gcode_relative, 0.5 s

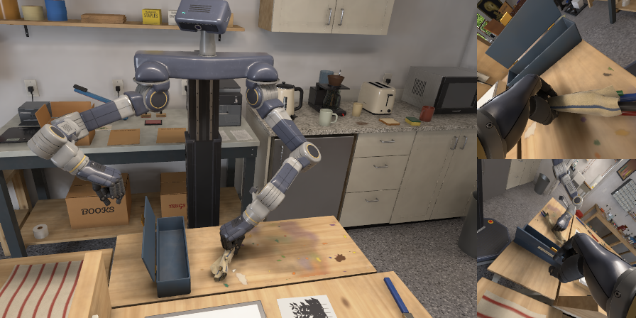R 464 -330 229, 0 9 -100, 0 100 9, 5, tips 15 32 124, 15 61 126, 6 44 74, -10 40 66, -21 39 59. L 484 21 19, 0 -1 -100, 2 100 -1, 0, tips 2 -34 122, 18 -52 123, 7 -45 62, -10 -43 56, -22 -42 51. Base. Camera 1335 -173 777, -87 21 -44, 21 98 5

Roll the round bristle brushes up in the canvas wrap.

T1 G91 G1 X0.0 Y0.0 Z0.0 A0.0 B0.0 C0.0 S5.9
T2 G91 G1 X0.0 Y0.2 Z4.3
T2 M100 (thumb) -2.6 15.0 8.1
T2 M100 (index) -3.1 -15.4 8.7
T2 M100 (middle) 0.0 1.5 3.0
T2 M100 (ring) 0.1 1.2 2.7
T2 M100 (little) -0.4 1.0 0.9
